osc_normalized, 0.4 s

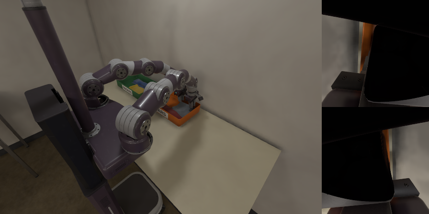R 645 -43 48, 19 0 -98, 98 1 19, 18. L 645 67 48, 18 0 -98, -98 -2 -18, 18. Base. Camera -131 -561 760, 52 59 -62, 73 -68 -3

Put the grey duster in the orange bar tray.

[-0.048, 0.009, 0.243, -0.003, -0.033, 0.000, 0.54, -0.055, 0.001, 0.246, 0.001, -0.050, -0.013, 0.53, 0.000, 0.000, 0.000]
